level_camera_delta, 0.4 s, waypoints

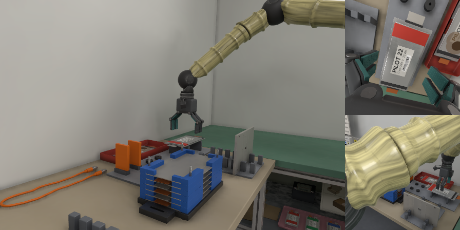R 67 204 1042, 0 100 0, -84 0 54, 112. Base. Camera 1130, 0 13 99, 100 -3 0

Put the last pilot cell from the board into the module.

R503545500500501500500 B500500500
